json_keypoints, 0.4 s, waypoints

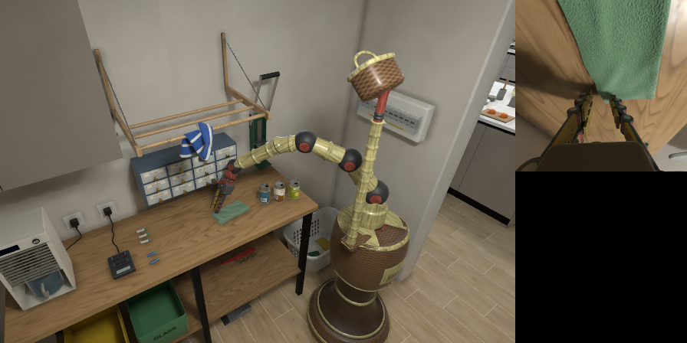R 575 635 934, 5 45 -89, -99 12 1, 33. Camera -699 1149 2130, 70 -43 -57, -53 -85 0
{"arm": {"points": [568.9, 580.6, 1041.2, 601.1, 631.5, 934.1, 548.5, 638.0, 934.4]}}

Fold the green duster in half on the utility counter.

{"arm": {"points": [567.6, 579.9, 1032.0, 599.9, 630.8, 924.9, 547.3, 637.3, 925.2]}}
